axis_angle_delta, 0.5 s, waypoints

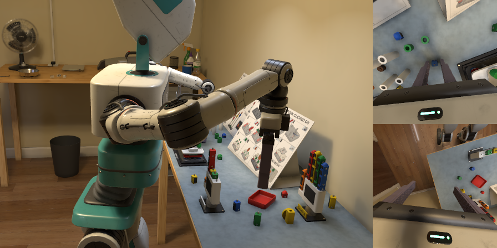R 430 -281 1117, 0 0 -100, 19 98 0, 128. L 293 587 873, 0 0 -100, -5 -100 0, 36. Base. Camera 242 -1217 1553, -2 95 -32, 100 4 5

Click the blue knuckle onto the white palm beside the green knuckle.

right position: 0.0 0.0 0.0
left position: 0.0 0.0 -0.7; rotation: -0.80 0.60 0.08 0.5; gripper: 0.0
base: 0.0 0.0 0.0
